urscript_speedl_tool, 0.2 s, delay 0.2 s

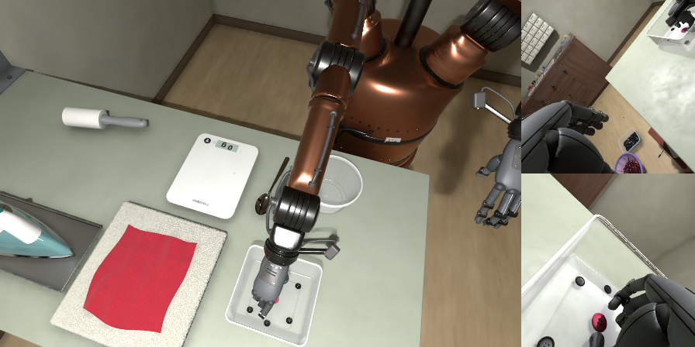R 36 706 154, 5 100 -7, -51 -4 -86, 19, tips 14 17 90, 14 61 91, 5 36 62, -9 34 55. L 400 512 289, 0 100 0, 31 0 95, 81, tips 13 10 103, 18 -89 104, 3 -89 105, -11 -90 102. Camera 1463, 1 84 54, 100 -1 0

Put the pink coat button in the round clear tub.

speedl(in_tool([0.000, 0.001, 0.009, 0.00, 0.00, 0.00]), a=5) # right
rq_move(194) # right
set_thumb([0.000, 0.000, 0.000]) # right
set_index([0.000, 0.000, 0.000]) # right
set_middle([0.000, 0.000, 0.000]) # right
set_ring([0.000, 0.000, 0.000]) # right
speedl(in_tool([0.000, 0.000, 0.000, 0.00, 0.00, 0.00]), a=5) # left
rq_move(0) # left
set_thumb([0.000, 0.000, 0.000]) # left
set_index([0.000, 0.000, 0.000]) # left
set_middle([0.000, 0.000, 0.000]) # left
set_ring([0.000, 0.000, 0.000]) # left
